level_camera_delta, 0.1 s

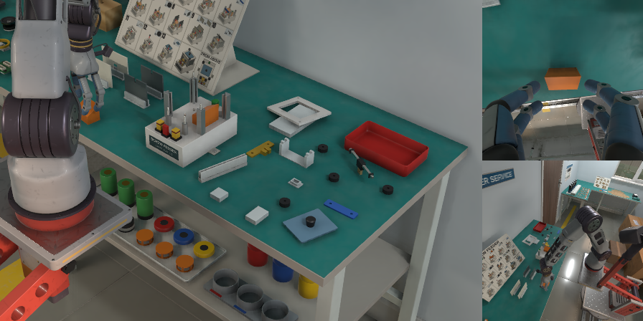R -385 1044 1654, -7 99 -8, 68 -1 -74, 68, tips 18 -42 146, 18 42 146, -18 42 146, -18 -42 146. Base. Camera 1100, 1 59 80, 100 -2 0

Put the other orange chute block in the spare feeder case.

R501513499501500501498t500501500i500499500m500499500r500501500 B500500500
